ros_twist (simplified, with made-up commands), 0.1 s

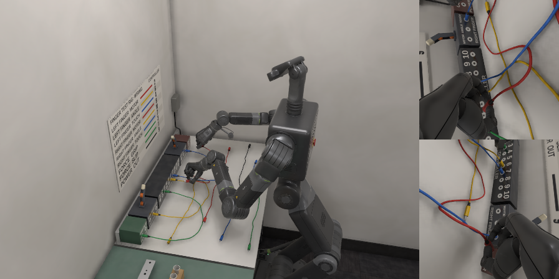R 532 -299 67, 45 -29 -85, 41 91 -9, 3, tips 18 34 107, 19 58 108, 7 45 63, -10 43 55, -22 42 51. L 481 20 53, 42 52 -74, -68 72 12, 2, tips 18 -35 106, 19 -59 109, 7 -45 62, -11 -43 56, -22 -42 50. Base. Camera -180 1482 1296, 29 -80 -53, -94 -34 -1

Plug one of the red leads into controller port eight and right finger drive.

right_twist: {linear: {x: 0.017, y: 0.086, z: 0.012}, angular: {x: 0.09, y: -0.17, z: 0.65}}
right_gripper: {position: 0.001}
right_thumb: {thumb_x: 0.000, thumb_y: 0.000, thumb_z: 0.000}
right_index: {index_x: 0.000, index_y: 0.000, index_z: 0.000}
right_middle: {middle_x: 0.000, middle_y: 0.000, middle_z: 0.000}
right_ring: {ring_x: 0.000, ring_y: 0.000, ring_z: 0.000}
right_little: {little_x: 0.000, little_y: 0.000, little_z: 0.000}
left_twist: {linear: {x: 0.073, y: -0.104, z: -0.007}, angular: {x: 0.04, y: 0.15, z: -0.71}}
left_gripper: {position: 0.000}
left_thumb: {thumb_x: 0.000, thumb_y: 0.000, thumb_z: 0.000}
left_index: {index_x: 0.000, index_y: 0.000, index_z: 0.000}
left_middle: {middle_x: 0.000, middle_y: 0.000, middle_z: 0.000}
left_ring: {ring_x: 0.000, ring_y: 0.000, ring_z: 0.000}
left_little: {little_x: 0.000, little_y: 0.000, little_z: 0.000}
cmd_vel: {linear: {x: 0.000, y: 0.000}, angular: {z: 0.00}}
